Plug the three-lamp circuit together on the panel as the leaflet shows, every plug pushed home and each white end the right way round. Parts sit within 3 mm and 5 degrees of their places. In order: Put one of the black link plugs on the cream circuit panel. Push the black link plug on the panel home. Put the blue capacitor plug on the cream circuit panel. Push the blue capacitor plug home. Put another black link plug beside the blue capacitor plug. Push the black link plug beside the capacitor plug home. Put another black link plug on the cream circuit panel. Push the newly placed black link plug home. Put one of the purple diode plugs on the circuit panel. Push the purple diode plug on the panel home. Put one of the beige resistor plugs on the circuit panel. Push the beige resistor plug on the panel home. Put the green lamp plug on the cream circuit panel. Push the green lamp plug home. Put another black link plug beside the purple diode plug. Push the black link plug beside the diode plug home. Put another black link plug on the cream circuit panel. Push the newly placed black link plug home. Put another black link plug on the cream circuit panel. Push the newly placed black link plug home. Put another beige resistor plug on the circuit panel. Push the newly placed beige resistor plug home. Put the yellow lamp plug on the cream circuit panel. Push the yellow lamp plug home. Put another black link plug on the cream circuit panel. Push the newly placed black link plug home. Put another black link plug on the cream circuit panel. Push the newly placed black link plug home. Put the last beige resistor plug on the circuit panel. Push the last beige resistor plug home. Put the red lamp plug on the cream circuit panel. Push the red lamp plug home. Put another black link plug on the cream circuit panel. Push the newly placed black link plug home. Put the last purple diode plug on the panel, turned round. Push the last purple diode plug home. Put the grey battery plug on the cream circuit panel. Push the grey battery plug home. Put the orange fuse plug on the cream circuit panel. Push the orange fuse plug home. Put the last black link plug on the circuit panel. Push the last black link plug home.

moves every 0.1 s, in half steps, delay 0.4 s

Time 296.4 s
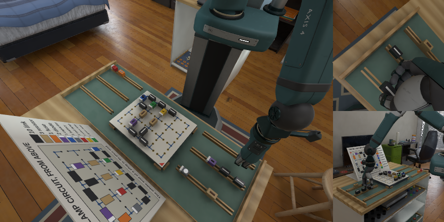C556 R576625302535580549453560436011t518548620i523573599m505575604e566496351

R437510542
R438510540
R438508540
R439506542
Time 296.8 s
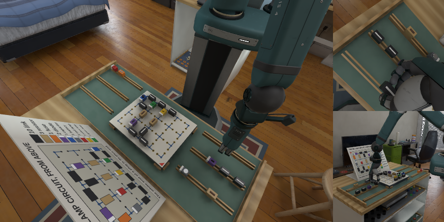C556 R562623312535580549453560436011t518548620i523573599m505575604e558491355

R441504542
R441506542
R440508540
R446508535
